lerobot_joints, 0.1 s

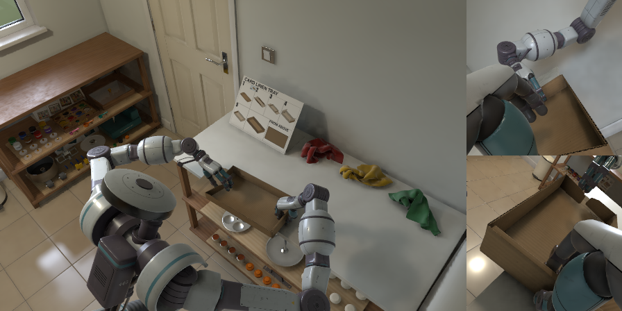R joints 91 45 -50 96 102 -89 -62, 702 -180 822, 0 1 -100, -27 96 1, 3, tips 22 49 151, 29 74 153, 5 71 153. L joints 82 67 -53 115 129 -48 -61, 614 154 869, 5 -49 -87, -10 86 -50, 75, tips 21 -10 153, 30 -106 155, 6 -106 154. Torso joints 308. Base. Camera -144 -809 2293, 47 53 -71, 71 -70 -6
{"right_j1.pos": 91.1, "right_j2.pos": 45.4, "right_j3.pos": -49.9, "right_j4.pos": 95.9, "right_j5.pos": 101.7, "right_j6.pos": -88.9, "right_j7.pos": -62.1, "right_grip.pos": 2, "right_thumb_x.pos": 22.4, "right_thumb_y.pos": 49.2, "right_thumb_z.pos": 150.8, "right_index_x.pos": 29.1, "right_index_y.pos": 73.7, "right_index_z.pos": 153.3, "right_middle_x.pos": 5.4, "right_middle_y.pos": 71.2, "right_middle_z.pos": 152.5, "left_j1.pos": 82.4, "left_j2.pos": 66.7, "left_j3.pos": -53.2, "left_j4.pos": 115.3, "left_j5.pos": 128.6, "left_j6.pos": -48.1, "left_j7.pos": -61.0, "left_grip.pos": 63, "left_thumb_x.pos": 21.0, "left_thumb_y.pos": -10.5, "left_thumb_z.pos": 153.0, "left_index_x.pos": 29.7, "left_index_y.pos": -105.6, "left_index_z.pos": 154.6, "left_middle_x.pos": 6.3, "left_middle_y.pos": -105.6, "left_middle_z.pos": 154.3, "t1.pos": 307.8, "forward.pos": 0.0, "left.pos": 0.0, "turn_left.pos": 0.0}

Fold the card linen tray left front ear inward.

{"right_j1.pos": 90.7, "right_j2.pos": 45.2, "right_j3.pos": -50.4, "right_j4.pos": 95.6, "right_j5.pos": 101.1, "right_j6.pos": -88.6, "right_j7.pos": -62.6, "right_grip.pos": 0, "right_thumb_x.pos": 25.1, "right_thumb_y.pos": 74.3, "right_thumb_z.pos": 139.8, "right_index_x.pos": 29.0, "right_index_y.pos": 55.9, "right_index_z.pos": 146.5, "right_middle_x.pos": 5.8, "right_middle_y.pos": 65.3, "right_middle_z.pos": 150.2, "left_j1.pos": 82.8, "left_j2.pos": 65.4, "left_j3.pos": -54.1, "left_j4.pos": 117.4, "left_j5.pos": 125.5, "left_j6.pos": -45.8, "left_j7.pos": -57.8, "left_grip.pos": 62, "left_thumb_x.pos": 20.7, "left_thumb_y.pos": -11.1, "left_thumb_z.pos": 152.8, "left_index_x.pos": 29.7, "left_index_y.pos": -105.8, "left_index_z.pos": 154.6, "left_middle_x.pos": 6.2, "left_middle_y.pos": -105.4, "left_middle_z.pos": 154.3, "t1.pos": 307.0, "forward.pos": 0.0, "left.pos": 0.0, "turn_left.pos": 0.0}
